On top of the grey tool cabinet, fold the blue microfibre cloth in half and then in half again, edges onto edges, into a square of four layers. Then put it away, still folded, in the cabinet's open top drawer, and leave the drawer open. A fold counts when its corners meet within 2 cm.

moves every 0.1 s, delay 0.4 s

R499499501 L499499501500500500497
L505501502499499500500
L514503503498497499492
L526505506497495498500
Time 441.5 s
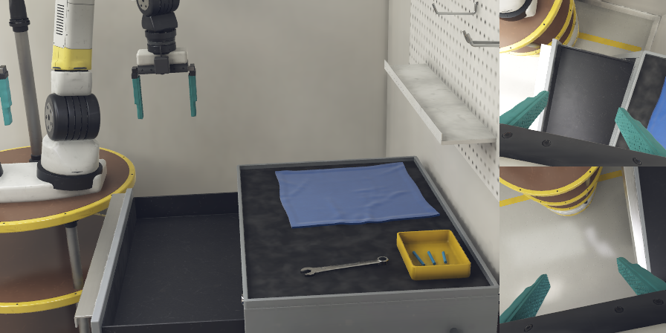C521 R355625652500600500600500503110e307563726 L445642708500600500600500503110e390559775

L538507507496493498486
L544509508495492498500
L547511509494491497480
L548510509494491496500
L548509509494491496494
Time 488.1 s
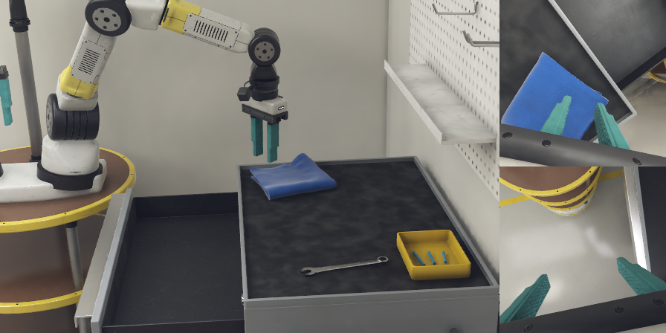C521 R355625652500600500600500503110e307563726 L503672712496600507441492580040e422582712

L511500484502510501500
L506500492501506500500
L501499498500502500503
hold
hold
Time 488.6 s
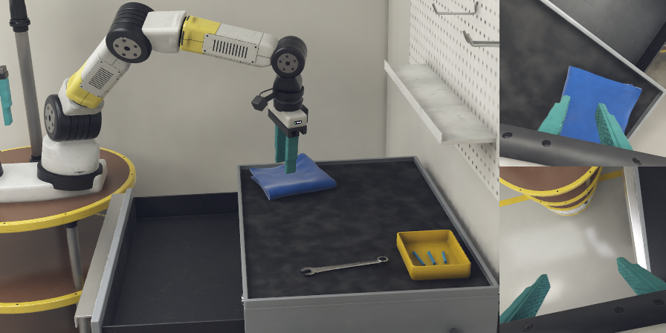C521 R355625652500600500600500503110e307562726 L514672698494599516467483593044e432594705

hold
hold
hold
hold
L504507503
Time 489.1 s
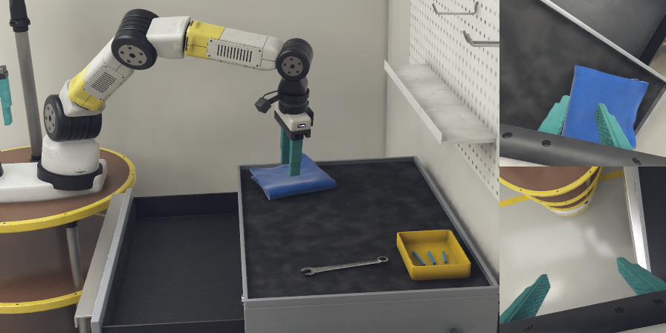C521 R355625652500600500600500503110e307563726 L515673697495598517470482594047e433595705

L509516505
L511523505
L509525505
L505522503
L501517502
L499509501
Le499504496
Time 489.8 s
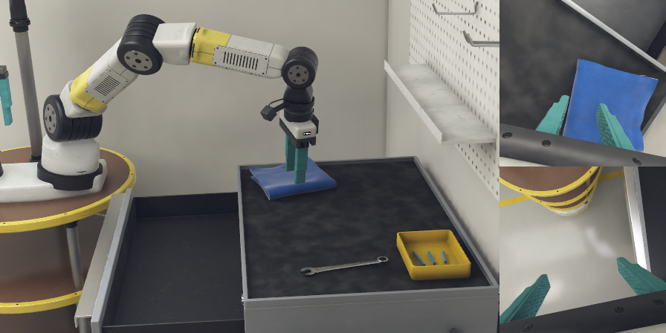C521 R356625652500600500600500503110e307563726 L519681698495598517470482594047e438600704

hold
L499500501500500500476
hold
hold
hold
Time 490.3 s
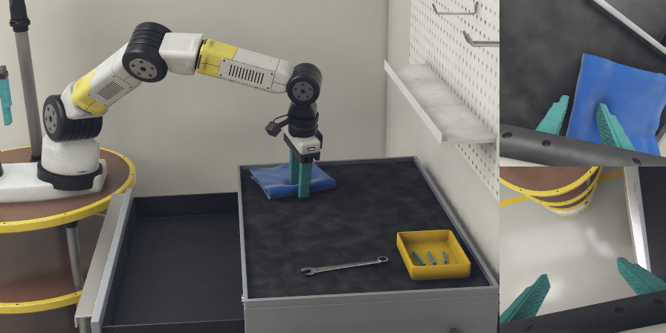C521 R355625652500600500600500503110e307563726 L520687699495598517470482594047e438602703

hold
hold
L499500501499500500490
L499500501499500500490
L498501501500500500492
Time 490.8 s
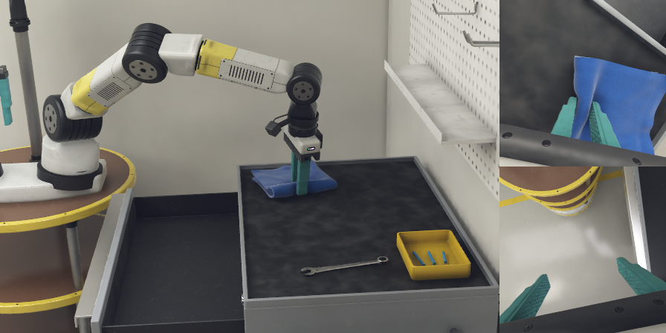C521 R355625652500600500600500503110e307563726 L520687699495598517470482594023e438603703

L498501500500500499492
L499501500499500499492
L499501501499500500500
L499501501500500500494
L499501501500500500494
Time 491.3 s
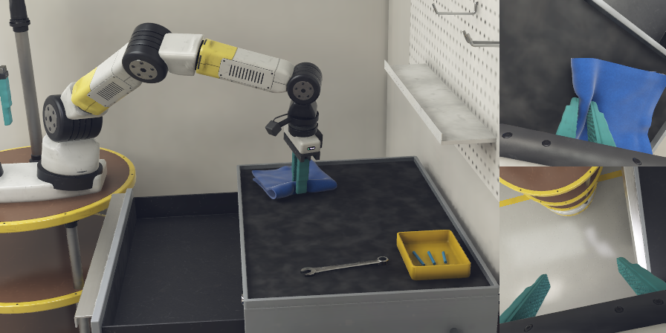C521 R355625652500600500600500503110e307563726 L520687699495598517470482594016e438602703

L499501500499500500494
hold
hold
hold
L498490504
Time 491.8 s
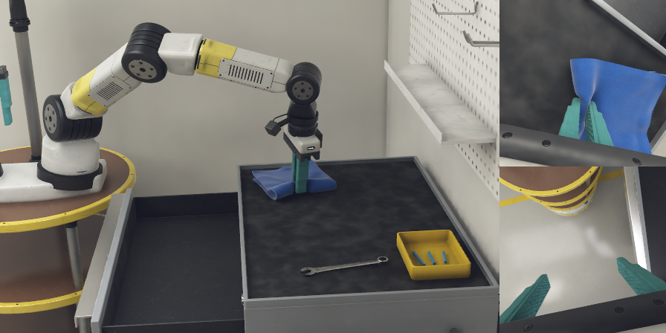C521 R355625652500600500600500503110e307563726 L520686699495598517470482594012e438602703

L496477508
L495466513
L493460515500501500500
L490456517500505500500
L486455519501510500500
L482455521501513500500
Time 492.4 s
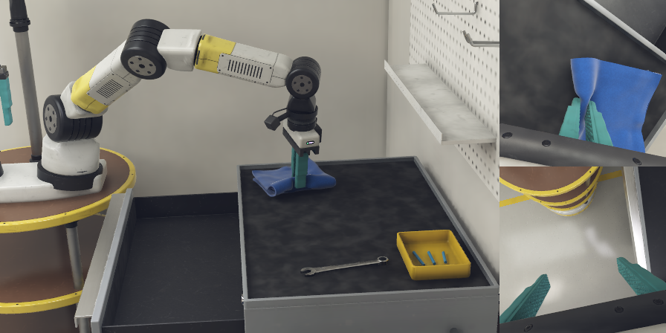C521 R356625652500600500600500503110e307563726 L519682700495599516470483594011e437599705

L478456520500514501500
L469464514500512501500e469471517
L459474506501509500500
L452486495501505500500
L449496489
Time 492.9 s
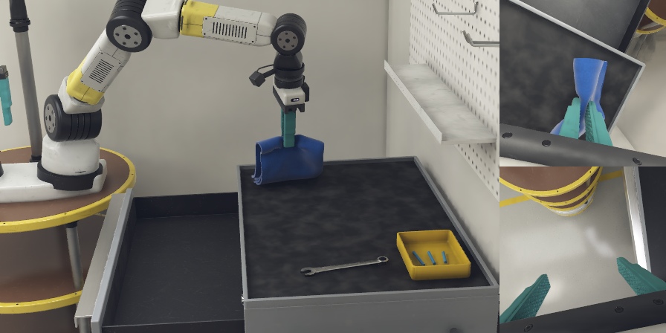C521 R355625652500600500600500503110e307563726 L512657710498599517485483597011e425581716

L448501486
L448501486
L448501486
L448502486
L450507487
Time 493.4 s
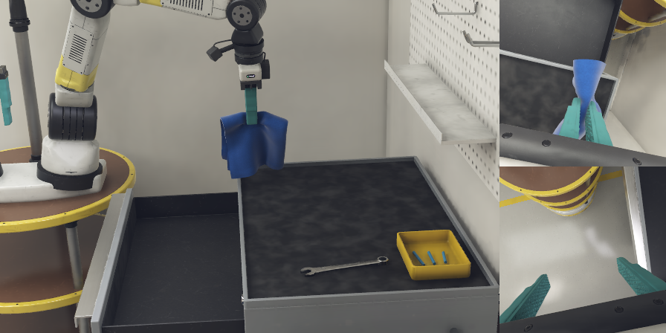C521 R355625652500600500600500503110e307563726 L488648709500598517495483598011e404566728

L453515490
L463529496
L475541502
L483547503
L488547501e489504468
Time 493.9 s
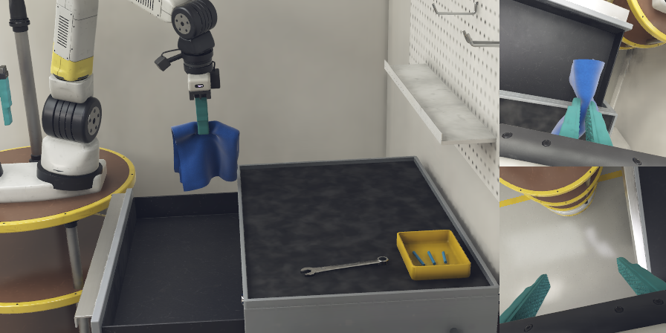C521 R355625652500600500600500503110e307563726 L461651700500598518495482598011e398560747

L492543492
L496537483
L499531477501501500500
L500526473503501500500
L500523471505501500500
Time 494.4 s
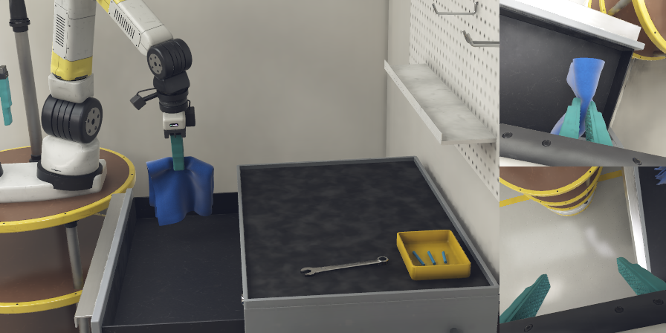C521 R355625652500600500600500503110e307563726 L450675699499598518495482598011e394562734

L500522472506501500500
L500522474508500500500
L500522476509500500500
L499522477511500500500
L499522479512500500500
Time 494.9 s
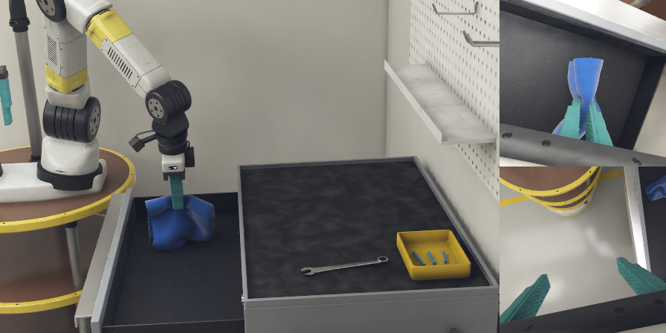C521 R355625652500600500600500503110e307563726 L450691685499597525495475597011e393574706

L499522481512501501500
L500521484512500501500
L500518488510500500500
L499514493508500500500
L499507497505500500500
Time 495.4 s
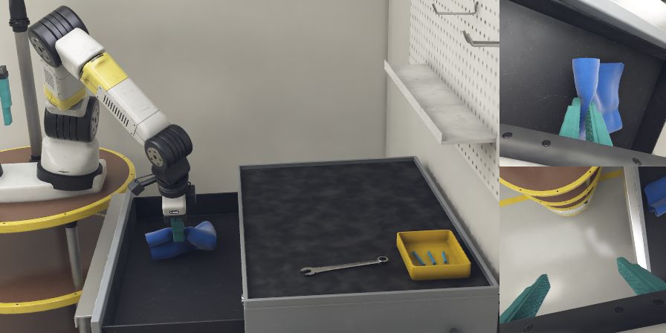C521 R355625652500600500600500503110e307562726 L451703672498591541495459591011e393591688

hold
hold
hold
L499497501500500500515
L499495500
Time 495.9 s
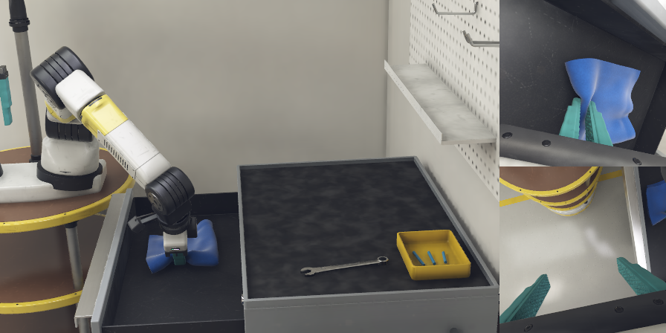C521 R355625652500600500600500503110e307562726 L451712666497583556496444583011e395608676

L499492493
L500489485501500500516
L499483485498500500500
L498475491494500500508
L497465500491500499500
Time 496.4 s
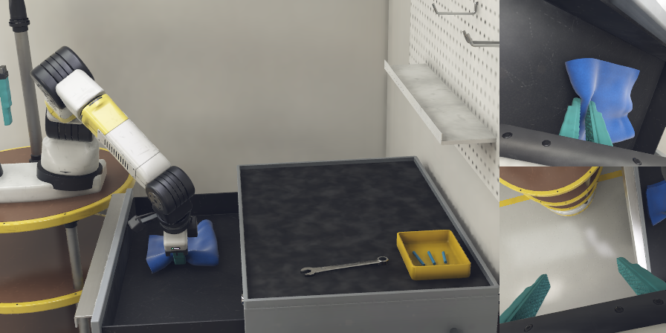C521 R355625652500600500600500503110e307562726 L451711665497583555496445583025e395607676

L497460508488500499508
L495457512487500500500
L496457513487500500509
L496457512487500500500e493461542
L496458511487500500505
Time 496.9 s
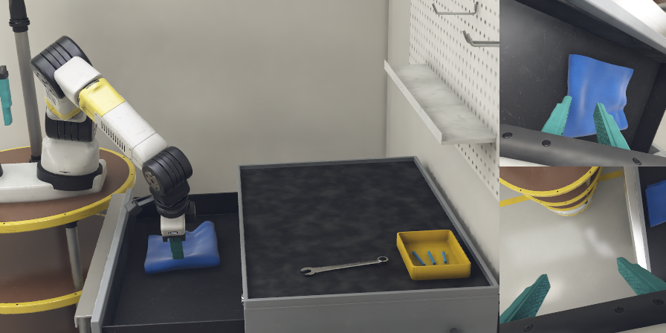C521 R355625652500600500600500503110e307562726 L451697660498588547496453588046e393594685

L497464510489500499500
L498473508492500499500
L498485505
hold
L499499500500500500500
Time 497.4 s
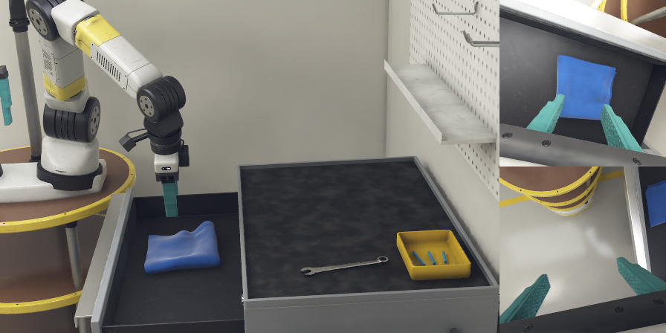C521 R355625652500600500600500503110e307563726 L449675666499597522496478597060e390572709

hold
L498499503
L492503509499500498500
L484507516497500496500
L475510524496501493500
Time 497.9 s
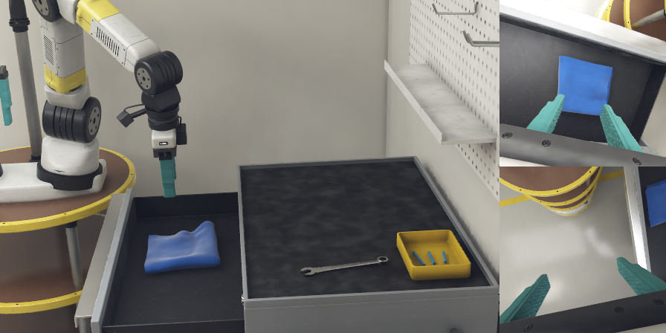C521 R355625652500600500600500503110e307563726 L448669668500598517495483598060e390569714

L470513531496501491500
L467514534495501490500
L467515534495501490500e523488561
L466516534495501491500
L468515532495500491500
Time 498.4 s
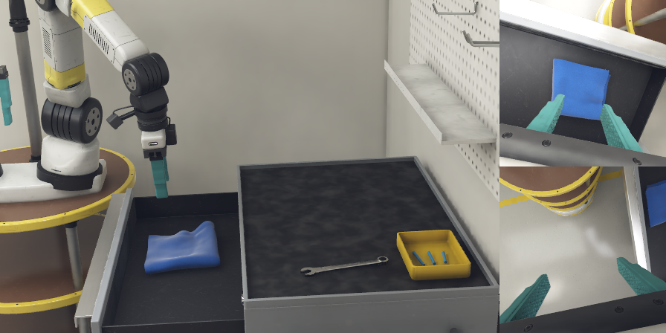C521 R355625652500600500600500503110e307563726 L442672674506599514495486599060e387564725

L473512526496500492500
L481508520497500494500
L489503512498500497500
L496500505
hold
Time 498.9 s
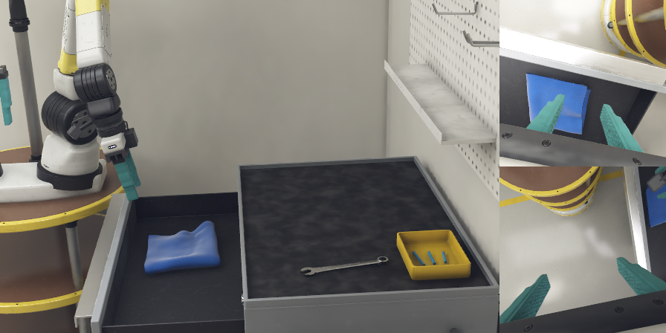C521 R355625652500600500600500503110e307563726 L422682693525597503495498600060e405561760

hold
L508500506501500504500
L519501512503500508500
L528501517504499512500
L532503520504499514500e523510515
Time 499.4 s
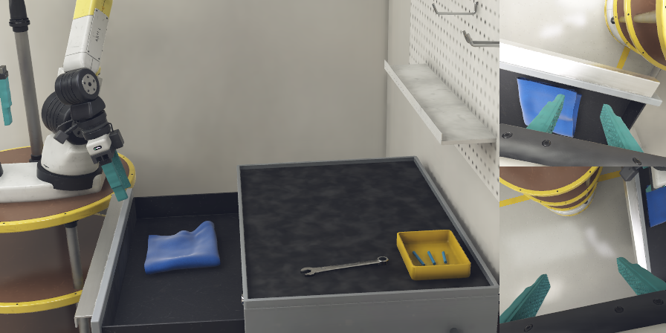C521 R355625652500600500600500503110e307563726 L418684697529596501496500600060e407561762

L529512518504499513500e519508502
L522522514503499509500e517507488
L513531507502500504500e530514487
L505538503e539520486
L501540502
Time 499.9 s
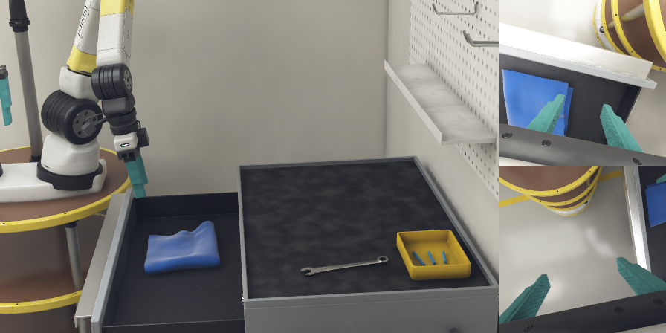C521 R355625652500600500600500503110e307563726 L429685703512599506495494600060e415565770

L499536501
L499527501
L499518501
L499513500
L499511500
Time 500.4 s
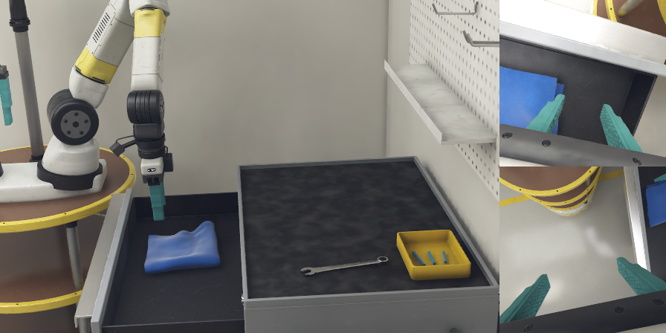C521 R356625652500600500600500503110e307563726 L436705707503599510496491599060e436575761

L499507501
hold
hold
hold
hold
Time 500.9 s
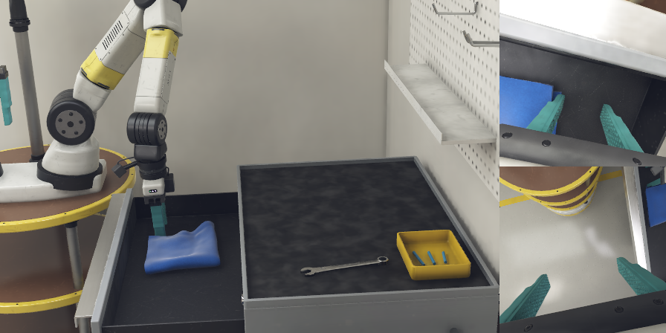C521 R355625652500600500600500503110e307563726 L436715707503600509496491600060e441580758

L496501499
L493500496
L492500495
L492500495
hold
hold
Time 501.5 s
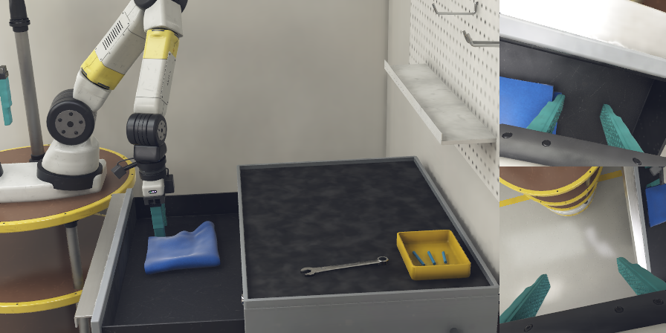C521 R355625652500600500600500503110e307563726 L436715706504600508495492600060e441580757

hold
hold
hold
L499490501
L499480501500501501500
L499482500500506501500
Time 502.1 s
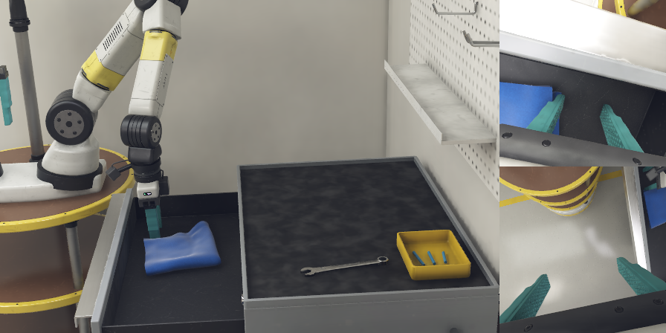C521 R355625652500600500600500503110e307563726 L433715704504600509496491600060e442580755

L499490498499511501500
L499495496499515501500
L499497496499517501500
L499498496499517501500
L499498496499516501500
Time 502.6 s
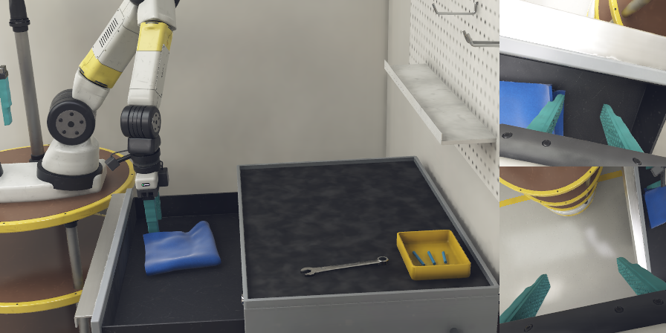C521 R355625652500600500600500503110e307563726 L433708703503600508504492600060e438577759

L499499495499517501500
L499499495499517501500
L499499495499516501500
L499498495499517501500
L499499495499517501500
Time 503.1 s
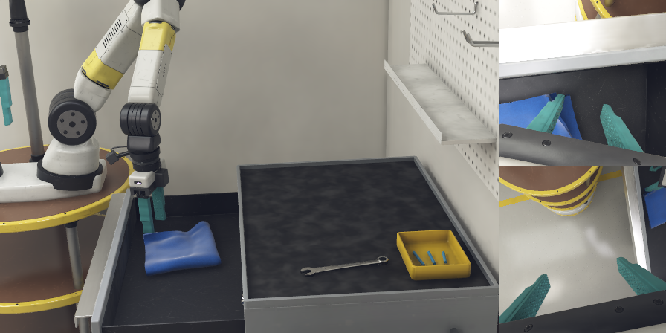C521 R355625652500600500600500503110e307563726 L433708700503600505536494593060e441580761

L499499496499516501500
L498499496499516501500
L498499495499517501500
L499498495499517501500
L499498496499515501500
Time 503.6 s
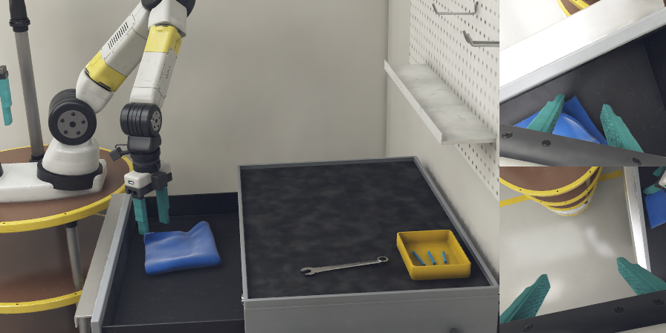C521 R355625652500600500600500503110e307563726 L433707697502600502564497577060e446584763

L499499497499512501500
L499500498499509501500
L499499500500505500500
hold
hold
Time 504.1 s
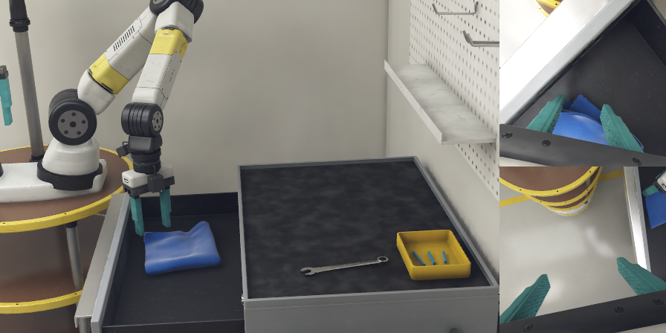C521 R355625652500600500600500503110e307563726 L433707694500600500584500555060e450589764

hold
L499499500500500500516
hold
hold
hold
hold
